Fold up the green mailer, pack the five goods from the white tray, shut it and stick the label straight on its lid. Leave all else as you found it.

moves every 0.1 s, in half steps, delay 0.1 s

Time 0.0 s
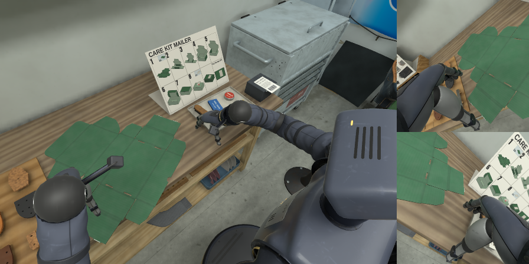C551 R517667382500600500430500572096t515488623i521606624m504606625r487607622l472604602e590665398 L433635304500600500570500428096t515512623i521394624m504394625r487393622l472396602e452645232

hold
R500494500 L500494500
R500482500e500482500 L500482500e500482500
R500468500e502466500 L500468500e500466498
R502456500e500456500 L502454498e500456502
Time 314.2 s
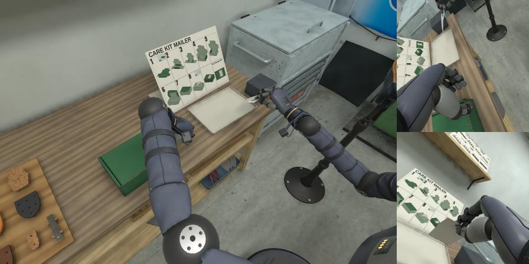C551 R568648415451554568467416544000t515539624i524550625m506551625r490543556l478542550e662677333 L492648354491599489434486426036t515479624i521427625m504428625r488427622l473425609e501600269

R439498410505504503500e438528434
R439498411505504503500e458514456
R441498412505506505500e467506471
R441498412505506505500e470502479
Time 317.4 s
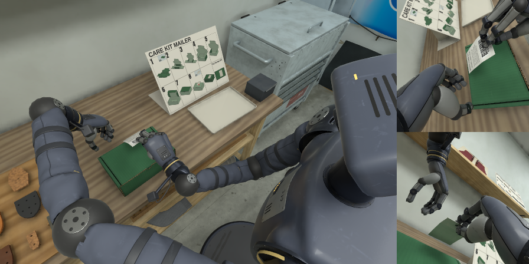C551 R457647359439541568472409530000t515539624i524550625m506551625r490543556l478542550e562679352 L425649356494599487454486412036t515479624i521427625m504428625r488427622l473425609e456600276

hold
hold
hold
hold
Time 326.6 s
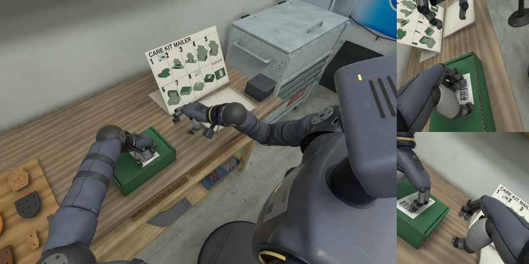C551 R493648378463592512425463555045t515517624i524577625m506577625r490540566l479539560e580670386 L459666351494599489455487412039t515479624i522424626m504426625r488427622l473425609e450605258

R506498509500498500500 L493446494498498500500t500502500i499502499m500499500r500499500l500499500
L485452485500492498500
L473464474500486498500t500506500i499499500m500497500r500497500l500497500
L455472460501478496500t500504500i499498500m500497500r500497500l500497500e496484452
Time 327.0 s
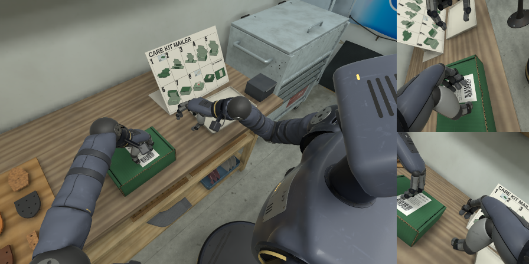C551 R496648381462592510424463554052t515514624i524580625m506580625r490540566l479539560e584669388 L458657349494599488457487411038t515479624i522426625m504426625r488426622l473424609e450601256

R498502500 L443474449503472496500i500498500r500497500l500497500e496484440
L437476442503470496500t500504500i500496500m500496500r500496500l500496500e499486436
L433476441503468495500i500497500m500497500r500497500l500498500
L432476443503468495500t500505500i500495500m500495500r500495500l500496500
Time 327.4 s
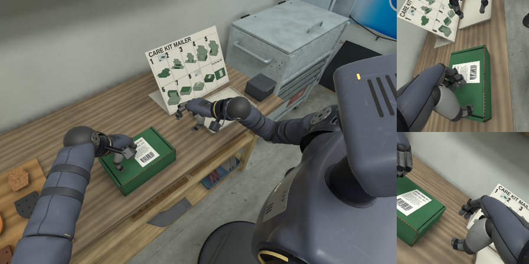C551 R496648381462592510424463554052t515514624i524580625m506580625r490540566l479539560e584669388 L446651338499599489475489404045t515483624i521423625m504423625r488422622l473420609e450597243

L434474443501468494500t500502500i500498500m500498500r500498500l500498500
L437474442501468494500t500505500i500495500m500495500r500495500l500495500
L438476444503470495500t500502500i500498500m500498500r500498500l500498500e508490455
L448482454503476496500t500504500i500496500m500496500r500496500l500498500
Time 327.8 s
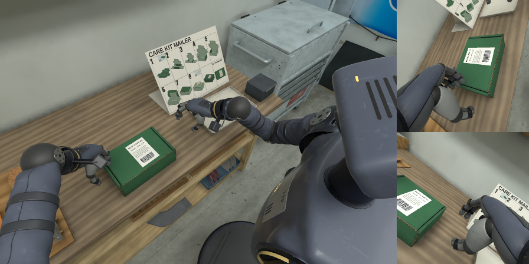C551 R495648381462592510424463554052t515514624i524580625m506580625r490540566l479539560e584669388 L432646326506599492499492400054t515488624i521418625m504418625r488418622l473415609e451597231

L464486466500482498500l500498500
L481492482498490500500
L493496494500496500500
hold
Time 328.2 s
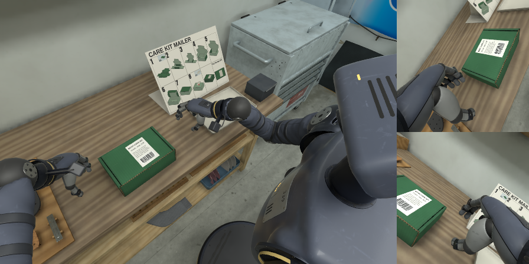C551 R496648381462592510424463554052t515514624i524580625m506580625r490540566l479539560e584669388 L424642318510599494513493401061t514491624i521415625m504415625r488414622l473412609e452595225

hold
hold
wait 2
R503496496
hold
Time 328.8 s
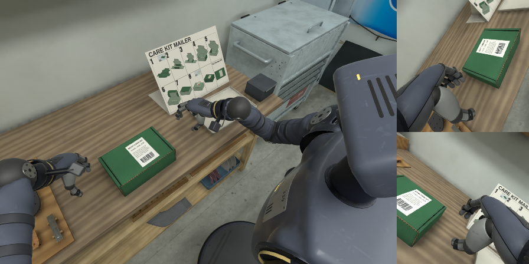C551 R496648381462592510424463554052t515514624i524580625m506580625r490540566l479539560e584669388 L424642318510599494513493401062t515491624i521415625m504414625r488414622l473412609e452595224

hold
hold
hold
hold
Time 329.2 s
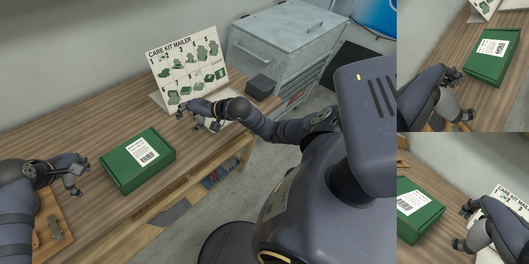C551 R496647380462592510424463554052t515514624i524580625m506580625r490540566l479539560e584669388 L424642318510599494513493401062t515491624i521415625m504414625r488414622l473412609e452595224

hold
hold
hold
hold
